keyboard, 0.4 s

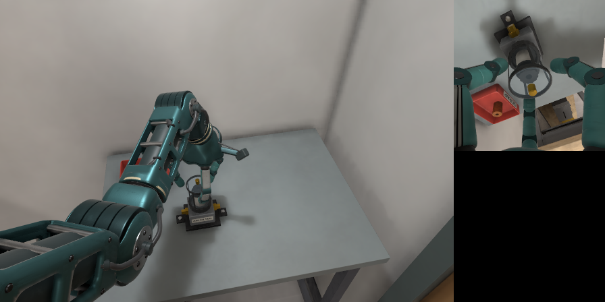R -77 588 471, -13 98 -13, -66 -19 -73, 64, tips 0 -41 153, 34 20 152, -35 20 152. Base. Camera 716, -1 71 71, 100 1 0

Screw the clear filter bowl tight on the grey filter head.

> d1 w1 q14
